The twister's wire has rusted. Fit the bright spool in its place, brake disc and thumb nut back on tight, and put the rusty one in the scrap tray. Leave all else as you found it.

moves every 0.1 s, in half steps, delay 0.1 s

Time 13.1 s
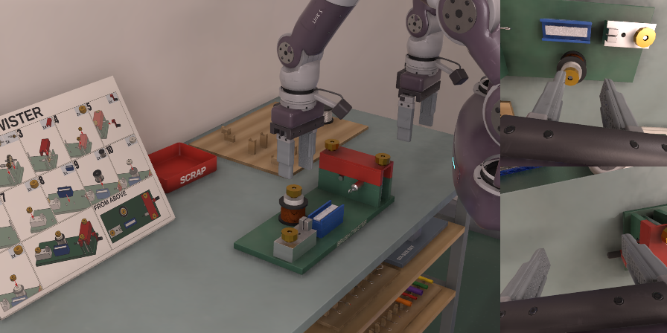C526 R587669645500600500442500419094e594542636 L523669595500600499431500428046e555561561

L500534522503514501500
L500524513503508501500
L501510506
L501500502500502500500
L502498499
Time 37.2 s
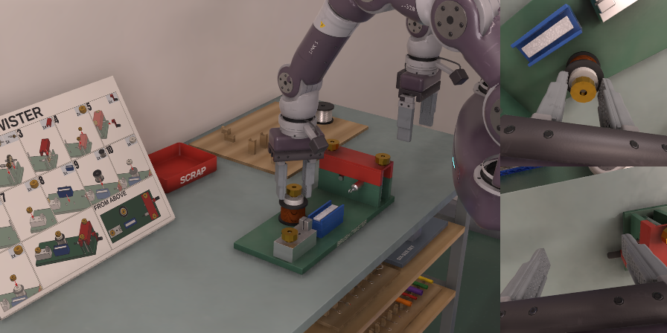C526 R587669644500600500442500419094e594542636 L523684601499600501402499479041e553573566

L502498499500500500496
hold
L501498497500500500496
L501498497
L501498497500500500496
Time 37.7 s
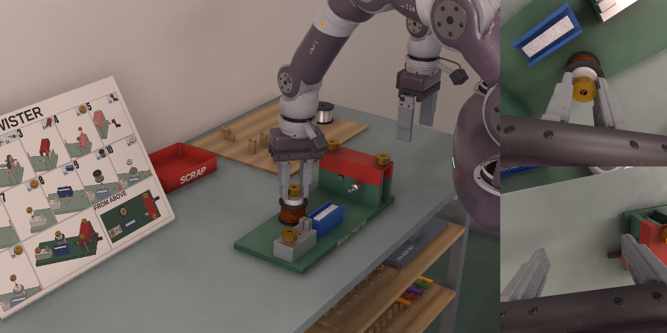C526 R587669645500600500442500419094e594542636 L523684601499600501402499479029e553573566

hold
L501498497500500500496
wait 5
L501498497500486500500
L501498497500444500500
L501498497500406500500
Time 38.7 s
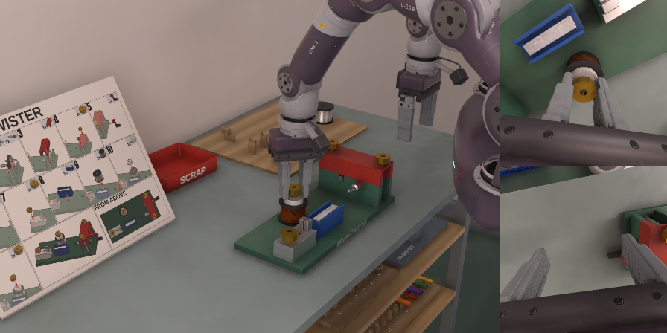C526 R587669644500600500442500419094e594542636 L523684601499600500405499470029e553573566

L501498497500390500500
L501498497500390500500
L501498497500390500500
L501498497500388500500
L501498497500388500500
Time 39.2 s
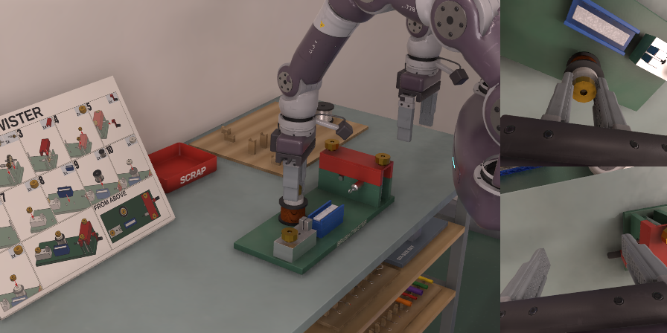C526 R587669644500600500442500419094e594542636 L523684600499600500476499403029e553573566

L501498497500390500500
L501498497500388500500
L501498497500388500500
L501498497500388500500
L501498497501390502500
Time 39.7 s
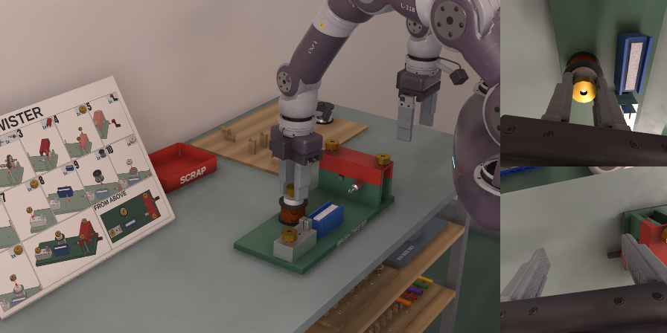C526 R587669644500600500442500419094e594542636 L523684600500600499572499431029e553574566

L501498497501390502500
L501498497500388500500
L501498497502400499500
L501498497501442502500
hold
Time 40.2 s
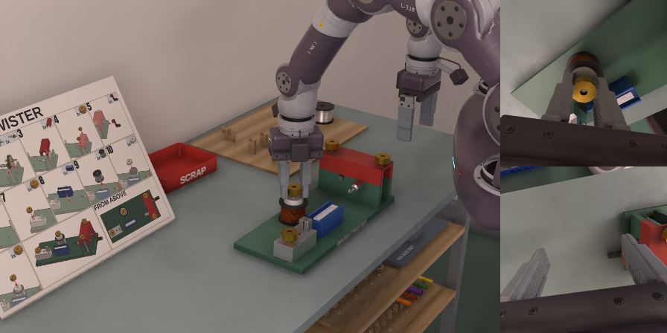C526 R587669645500600500442500419094e594542636 L523684600500600500598500519029e553574566

hold
L501496497500500500500
L501494497
hold
hold
L501498497500500500516
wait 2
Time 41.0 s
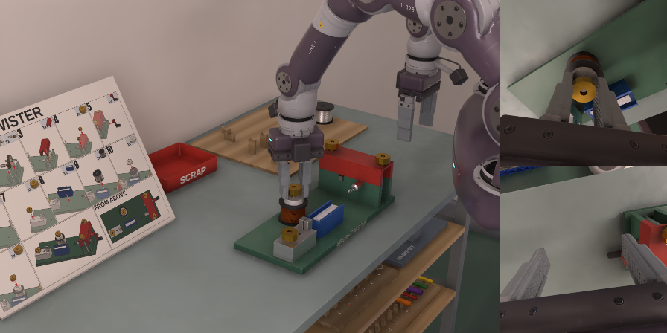C526 R587669644500600500442500419094e594542636 L523684600500600500598500522034e553573566

hold
hold
L502498499500512500500
L504498498500554500500
L503498496500596500500
L501498497500618500500
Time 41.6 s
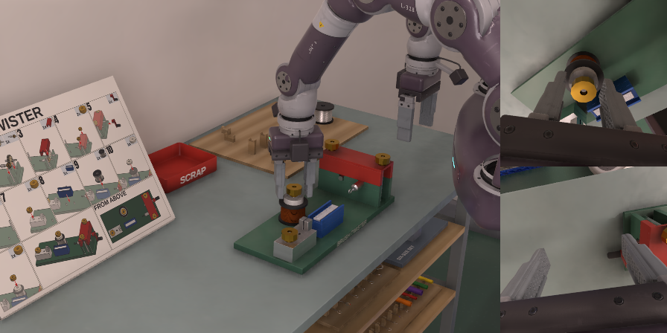C526 R587669644500600500442500419094e594542636 L523683600500600499600500505045e553574566

L499498498500622500500
L500498500500620500500
L502498499500618500500
L501498497500620500500
L501498497500622500500
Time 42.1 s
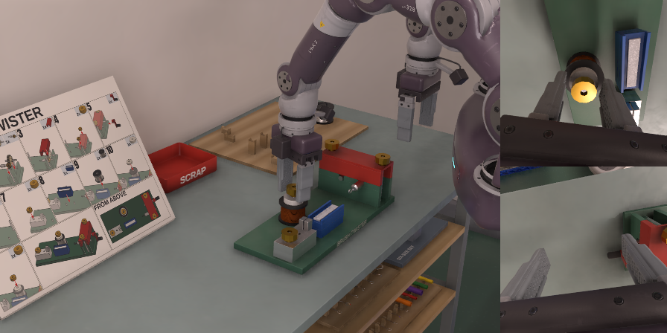C526 R587669644500600500442500419094e594542636 L523683601500600499549499413045e553573566

L501498497500620500500
L501498497500620500500
L501500497500620500500
L501500497500618500500
L501498497500620500500
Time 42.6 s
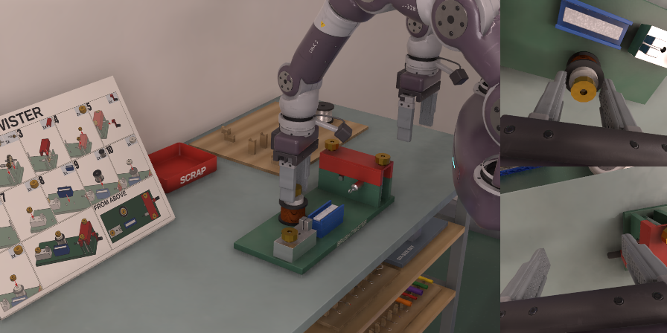C526 R587669644500600500442500419094e594542636 L523683601499600500443500418045e553573566

L501498497500608500500
L502498499501566502500
hold
L502498499498502501500
hold
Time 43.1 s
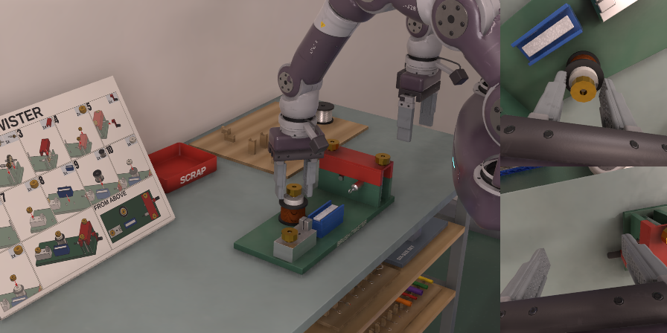C526 R587669644500600500442500419094e594542636 L523683601499600501402499479045e553573566

hold
L501498497502500499496
hold
L501498497500500500496
hold
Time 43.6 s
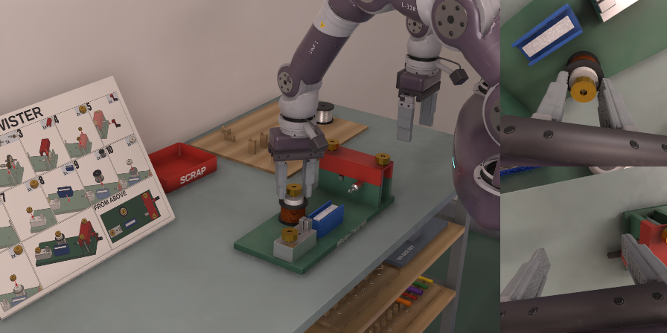C526 R587669644500600500442500419094e594542636 L523684601499600501402499478041e553573566

L502498499501500502496
hold
L501498497500500500496
hold
L501498497500500500496
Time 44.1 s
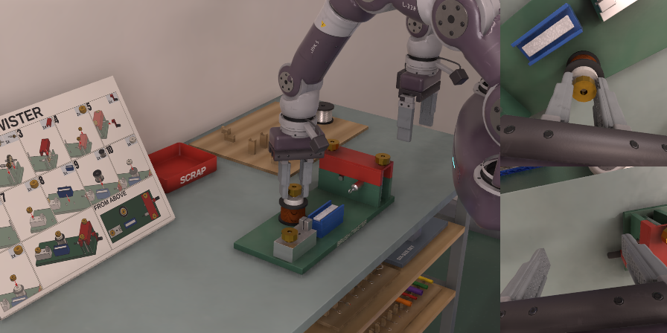C526 R587669644500600500442500419094e594542636 L523683601499600501402499479029e553573566

hold
hold
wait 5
L501498497500492500500
L501498497500462500500
L501498497500432500500
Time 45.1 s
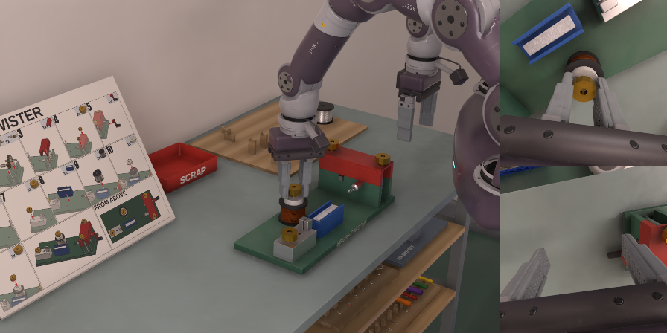C526 R587669644500600500442500419094e594542636 L523683601499600500404499473029e553573566

L501498497500420500500
L501498497500418500500
L501498497500440500500
L501498497500472500500
hold
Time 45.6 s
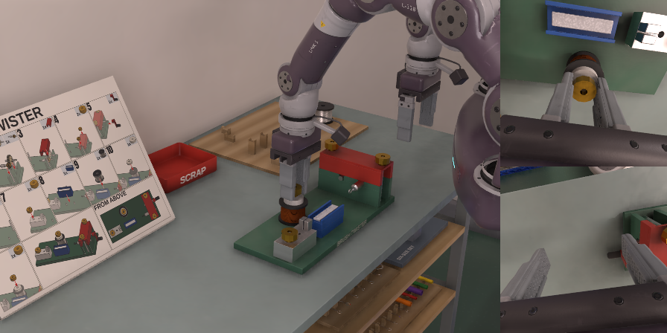C526 R587669644500600500442500419094e594542636 L523683601499600500439499421029e553573566

hold
L501496497
L501494497
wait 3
L501496497
hold
hold
L501496497500500500516
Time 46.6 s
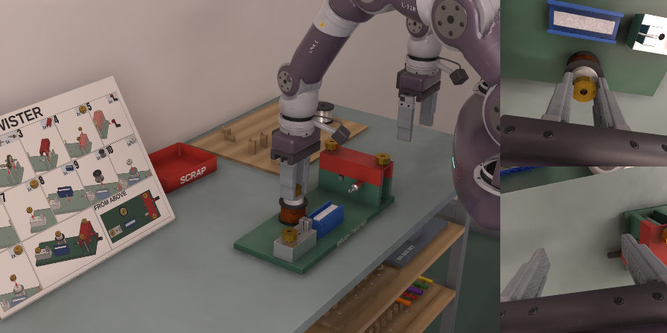C526 R587669644500600500442500419094e594542636 L523683601499600500439499421029e553573566

hold
hold
hold
hold
L502498499500500500496
hold
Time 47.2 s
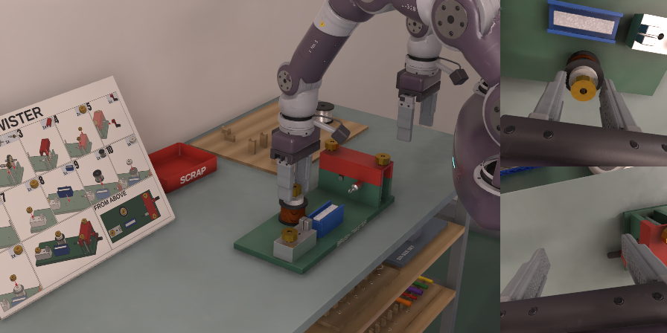C526 R587669644500600500442500419094e594542636 L523683601499600500439499421045e553573566

L501498497500500500496
hold
L501498497500500500496
L502498499
L502498499501500502496
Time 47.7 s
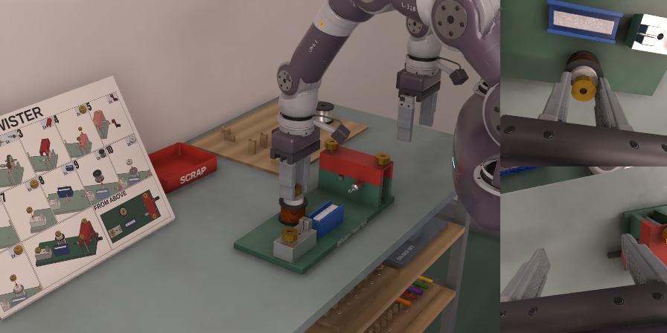C526 R587669644500600500442500419094e594542636 L523683601499600499439499421033e553573566

hold
L501498497500500500496
hold
hold
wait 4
L501498497500490500500
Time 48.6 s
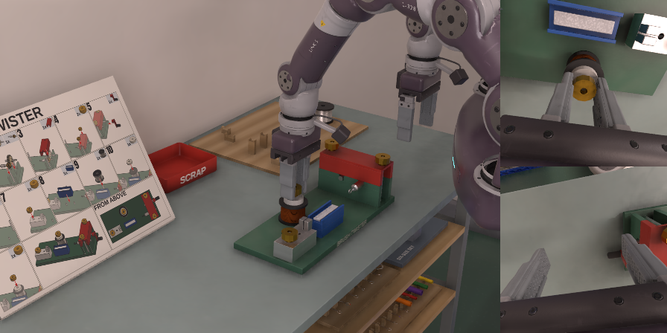C526 R587669644500600500442500419094e594542636 L523683601499600500439499421029e553573566

L501498497500474500500
L501498497500462500500
L502498499502460499500
L502498499502458499500
L502498499501458502500
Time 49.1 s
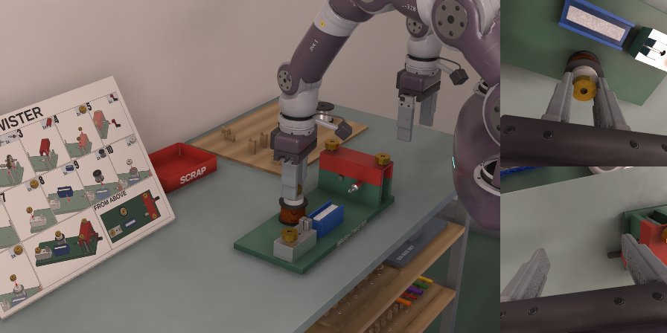C526 R587669644500600500442500419094e594542636 L523683601499600499460499408029e553573566

L502498499501460502500
L502498499502460499500
L502498499502460499500
L502498499501458502500
L501498497501458502500
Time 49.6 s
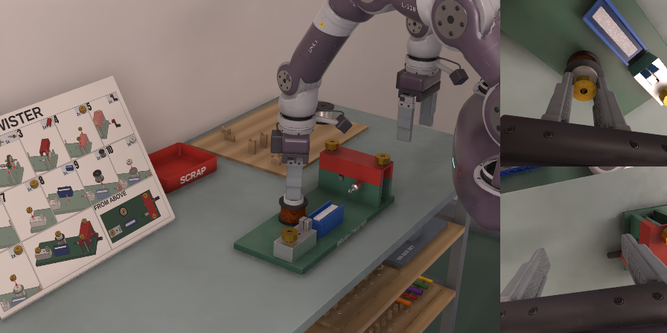C526 R587669644500600500442500419094e594542636 L523683600499600499498499400029e553573566

L501498497502460499500
L501498497502460499500
L502498499503462501500
L502498499501476502500
hold
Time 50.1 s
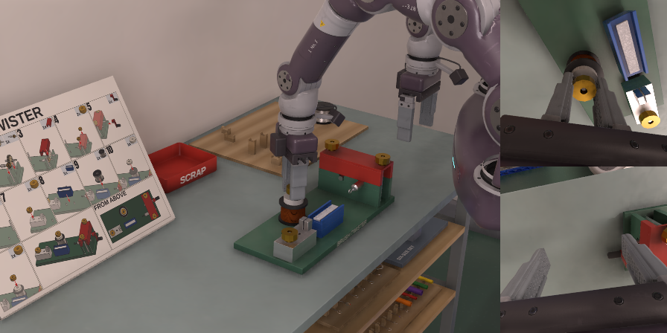C526 R587669644500600500442500419094e594542636 L523683600499600499535500406029e553573566

hold
hold
L502498499502476499500
L501498497503432501500
L501498497503402501500
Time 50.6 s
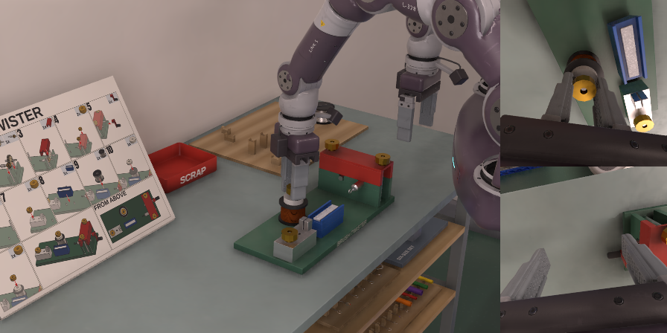C526 R587669644500600500442500419094e594542636 L523683600499600499545500411029e553573566

L501498497503394501500
L501498497503392501500
L502498499501390502500
L502498499501416502500
L502498499501460502500
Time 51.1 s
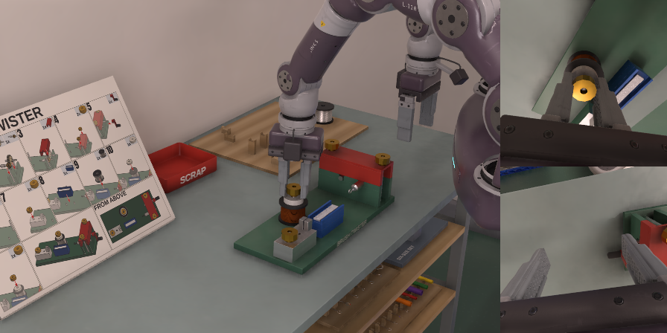C526 R587669644500600500442500419094e594542636 L523683600499600499599501487029e553573566

hold
hold
L502496499500500500500
L502494499
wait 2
L501498497500500500516
hold
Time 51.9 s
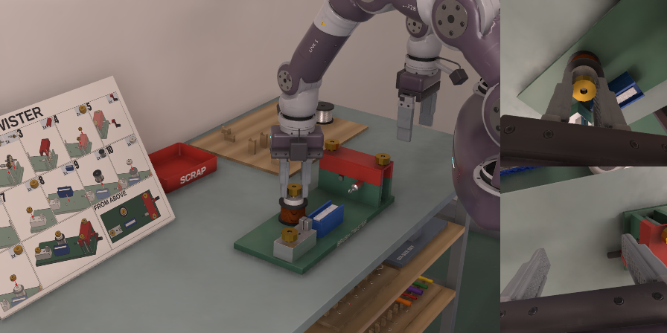C526 R587669644500600500442500419094e594542636 L523683600499600499600501505029e553573566

hold
hold
hold
hold
L504498498500522500500
L502498499500570500500
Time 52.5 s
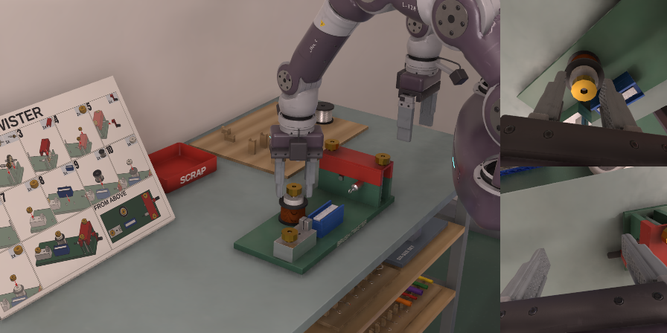C526 R587669644500600500442500419094e594542636 L523683600499600499600501505045e553573566

L502498499500606500500
L501498497500618500500
L501498497498618501500
L501498497497620499500
L502500499497618499500
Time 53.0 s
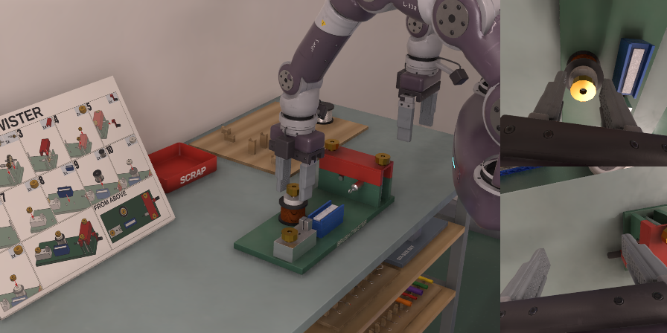C526 R587669644500600500442500419094e594542636 L523683600498600499566500424045e554573566

L502500499499622498500
L501498497500620500500
L501498497500620500500
L501498497497620499500
L499498498497620499500
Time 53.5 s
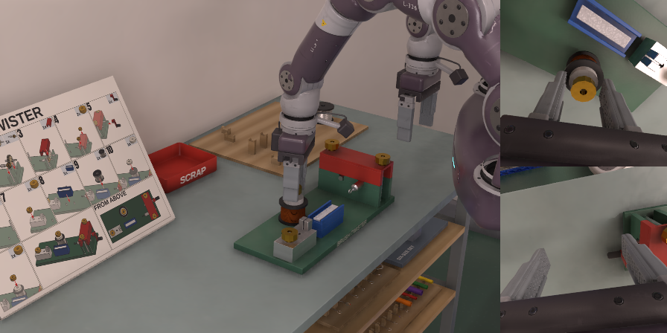C526 R587669644500600500442500419094e594542636 L523683600498600500461499408045e554573566

L502498499500618500500
L502498499500618500500
L501498497498598501500
L501498497498550501500
L501500497500514500500
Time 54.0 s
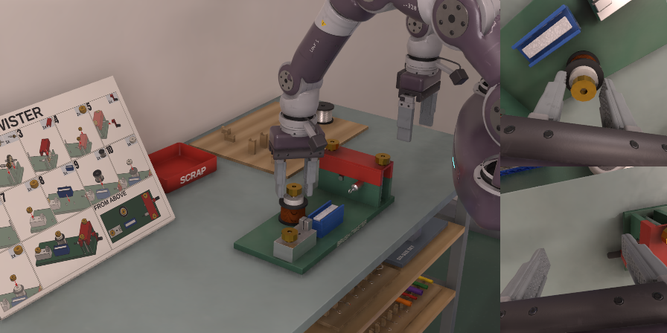C526 R587669644500600500442500419094e594542636 L523683601498600500401498489045e553573566

hold
L501498497
hold
hold
L502498499500500500496
hold
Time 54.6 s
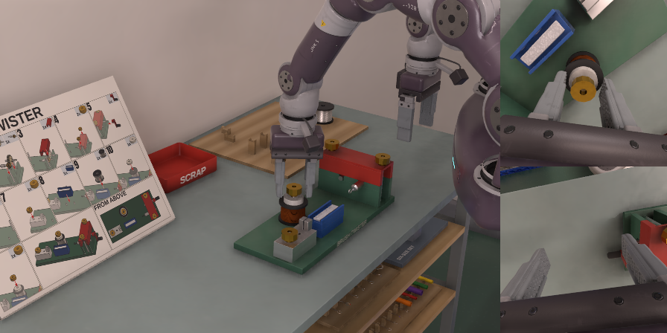C526 R587669644500600500442500419094e594542636 L523683601499600500400499495045e553573566

L501498497500500500496
L501498497500500500496
L501498497500500500496
L502498499500500500496
L502498499500500500496
